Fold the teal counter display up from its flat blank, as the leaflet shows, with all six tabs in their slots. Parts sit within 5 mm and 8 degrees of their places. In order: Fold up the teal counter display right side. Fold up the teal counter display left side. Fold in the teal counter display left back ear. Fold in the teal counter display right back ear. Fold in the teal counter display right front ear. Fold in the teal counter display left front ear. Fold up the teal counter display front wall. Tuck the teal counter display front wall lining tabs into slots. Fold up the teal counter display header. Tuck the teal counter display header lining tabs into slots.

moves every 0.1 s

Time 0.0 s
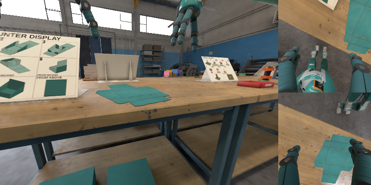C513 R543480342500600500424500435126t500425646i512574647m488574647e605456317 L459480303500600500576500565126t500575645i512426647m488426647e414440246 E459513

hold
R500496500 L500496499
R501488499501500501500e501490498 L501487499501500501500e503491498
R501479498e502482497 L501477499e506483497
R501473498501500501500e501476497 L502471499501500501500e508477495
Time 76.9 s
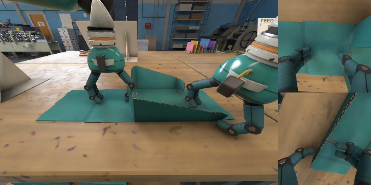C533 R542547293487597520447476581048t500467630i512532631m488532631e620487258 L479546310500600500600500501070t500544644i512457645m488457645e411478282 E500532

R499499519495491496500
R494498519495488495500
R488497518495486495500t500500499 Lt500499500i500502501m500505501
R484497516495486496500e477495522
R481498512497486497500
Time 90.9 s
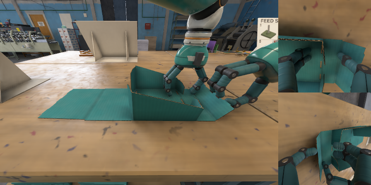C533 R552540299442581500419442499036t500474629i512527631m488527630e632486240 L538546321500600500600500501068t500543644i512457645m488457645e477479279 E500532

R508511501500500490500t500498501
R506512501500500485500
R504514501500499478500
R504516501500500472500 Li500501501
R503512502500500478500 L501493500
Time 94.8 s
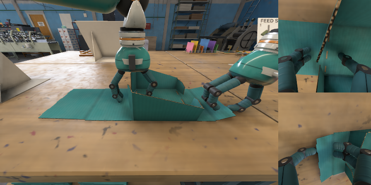C533 R556548299475597500403475501038t500472630i512527631m488527630e626485250 L496546312499600500600501501071t500544644i512457645m488456645e427479286 E500532

R497494501500500510500 Lt500500499
R500491501500500518500t500502499
R501489500500500524500
R499487501500500525500 Lt500499500
R496487502500500515500
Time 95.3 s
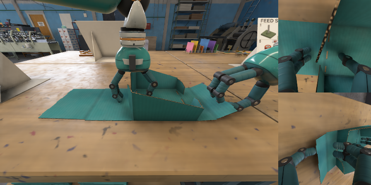C533 R554542298445583500417445501038t500472629i512527631m488527630e632486240 L495546312499600500600501501071t500545643i512457645m488457645e427479286 E500532

R493488502 Lt500499501
R490486502
R489485501500500500500
R487487501500500502500 Lt500499501
R485489501500500504500
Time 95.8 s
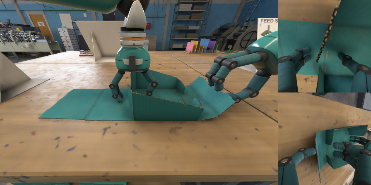C533 R548534299440580500420440501038t500472629i512527631m488527630e631485241 L496546312499600500600501501071t500544644i512457645m488457645e427479286 E500532

R483488501
R482487501e495496511
R482489501 Lm500505500
R481490501 Lt500499500i500503500
R479492502
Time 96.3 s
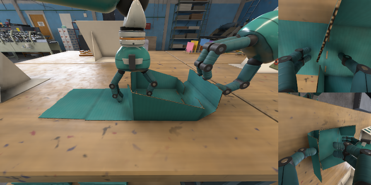C533 R540528299438579501421438501038t500472629i512527631m488527630e629484247 L496546312499600500600501501070t500544644i512457645m488457645e427479286 E500532

R476494502500500499500 Li500503500
R474497501500500497500t500500501
R473501501500500493500
R475505501500500489500
R478508501500500486500 Lt500498500m500505501
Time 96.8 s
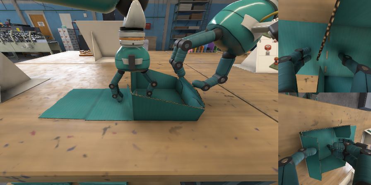C533 R525527299447585500415447501038t500472630i512527631m488527630e619485259 L495546312499600500600501501071t500545644i512457645m488457645e426479286 E500532

R484510502500500485500 Li500503501
R488510502500500485500
R491511501502501485500
R493511500504501485500
R495511500504500484500
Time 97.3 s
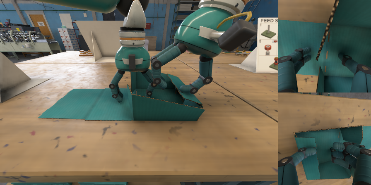C533 R519532299470596503404470501038t500472630i512527631m488527630e605482272 L496546312499600500600501501071t500544644i512457645m488457645e427479286 E500532

R496512500504500484500t500500499
R497512501505501485500
R498512501504502487500
R499511501503502489500
R499509501502501492500t500500501 Lt500497501
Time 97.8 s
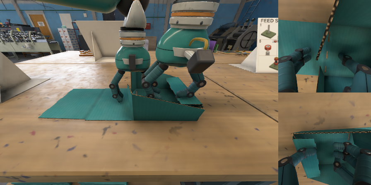C533 R518538299498599511400498501038t500472629i512527631m488527630e592481280 L496546312499600500600501501070t500544644i512457645m488457645e427479286 E500532

R500505500501500496500 Lm500506501
R501500501500500501500 Li500504500
R504494501498499509500e519497492
R507489502496498516500 Lt500497500m500506500
R508486502495498518500
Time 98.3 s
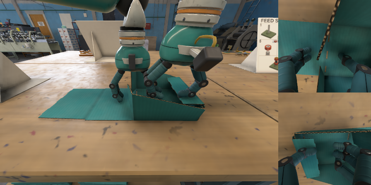C533 R520537299491599509400491500038t500472629i512527631m488527630e598480277 L496546312500600500600500501070t500544645i512458645m488457645e427479286 E500532

R510485501495499521500
R518483501494499527500
R528482501494499531500
R534486501497499528500 Li500502501
R534493501499500522500 Lt500497500
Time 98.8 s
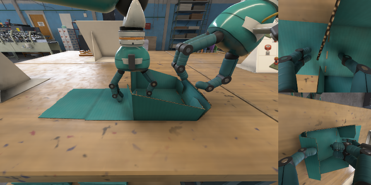C533 R530527299446584501416446501038t500472629i512527631m488527630e623483256 L495546312500600500600500501070t500544644i512458645m488457645e426479286 E500532

R532500502500500517500t500499501
R534505502500500515500 Lt500497500i500502501
R541508502500500514500t500500499 Lt500497499
R543512502500500512500t500500499
R530524501500500511500 Lm500506501
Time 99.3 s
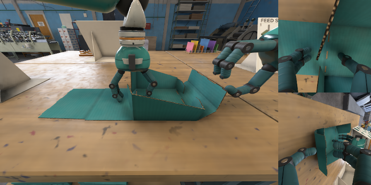C533 R550529299425566501434425501038t500472629i512527631m488527630e634486235 L495546312499600500600501501069t500543644i512458645m488457645e426479287 E500532

R514530501500499509500e501519489 Li500501501
R504519501500499505500
R501506501
Lt500499501
hold
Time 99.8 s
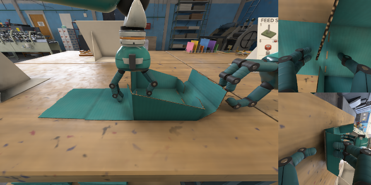C533 R554537299419559501441419500038t500472629i512527631m488527630e634491232 L496546312499600500600501501068t500543644i512458645m488457645e427479287 E500532

Lt500500501
hold
R500501501 Li500500501
R500502501
hold
Lt500501500i500499500
hold
R499500501t500502500i500498499m500498500
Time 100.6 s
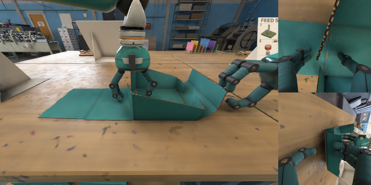C533 R554537299419559501441419500038t500472629i512527631m488527630e634491232 L496546312499600500600501501068t500543644i512458645m488457645e427479287 E500532

R493500501
R483500502t500501500i500499500m500499500 Lm500505500
R479499502500500499500t500502499i500498499m500498499 Li500498500
R479497501500500497500t500508497i500493498m500493498
R481496500500500494500t500513494i500489495m500489495 Lt500501500
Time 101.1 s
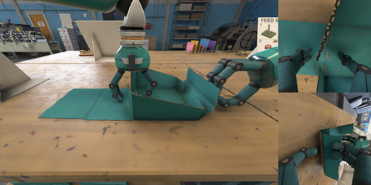C533 R547536299420560501440420500034t500474629i512525630m488525630e632492236 L495546312499600500600501501068t500543644i512458645m488457645e426479287 E500532

R481498500500500491500t500513495i500489496m500489496 Li500498501
R481499501499500487500t500496503i500503502m500503502
R482500501499500485500i500508505m500507504 Lt500502501
R486502501500500484500m500508504 Lm500505501
R489503501500500484500i500504502 Li500497501
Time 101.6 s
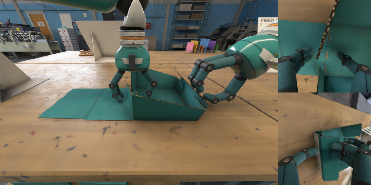C533 R537536299437578500422437501028t500477629i512522630m488522630e628488247 L496546312499600500600501501068t500543644i512458645m488457645e426479287 E500532

R492504501500500484500e486489523
R494505501500500484500
R496506501500500483500
R498507501499500482500
R499507501499500482500
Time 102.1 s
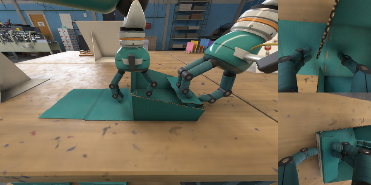C533 R534539299465594500406465501030t500476629i512523631m488523631e619483260 L496546312500600500600500501068t500543644i512458645m488457645e427479286 E500532

R500507501500500482500 Lt500503500i500496501
R501507501500500482500
R502507501500500483500
R500508501500500486500
R498508501500500490500m500499500
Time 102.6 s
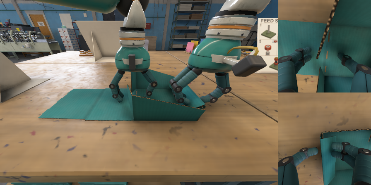C533 R535543299495600500400495501030t500476629i512524631m488523631e607482271 L496546312499600500600501501068t500543644i512458645m488457645e427479286 E500532

R498505501
R500503501500500498500
Lt500503500i500495501
Ri500499500
Rt500502500 L499509500t500501499i500498499m500505499
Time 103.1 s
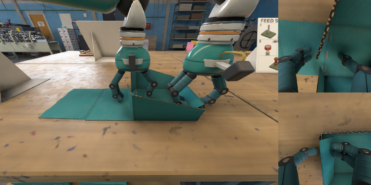C533 R535544299500600500400500501030t500476629i512524631m488523631e605482273 L496546312499600500600501501069t500544644i512458645m488457645e427479286 E500532

Rt500505500 L499493500t500496494i500503494m500506494
R501503501m500500501 L499471500t500495493i500504493m500505493
R501503501t500499500i500499499m500499500 L501451501t500494493i500505493m500503493
R501505500t500501498i500496498m500496498 L502447500t500496495i500505493m500503493
R501508499 L513461504i500505493m500504493
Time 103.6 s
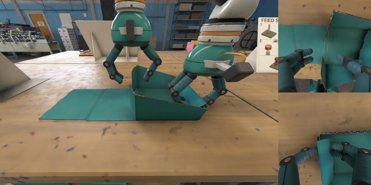C533 R535544299500600501400500501027t500479629i512523631m488523631e605482272 L496531312500600500600500501057t500538636i512463638m488464638e425470286 E500532

R501508499t500502499m500497499 L529479510t500499498i500505494m500504494
R502507500 L542493514t500499498i500504497m500504497
R502506500t500502500 L548498517t500498497i500504499m500504499
R501504500t500501500 L549506515500501494500t500497496i500504499m500504499
R500503500i500499500m500499500 L548515512501501485500t500496497i500506499m500505499
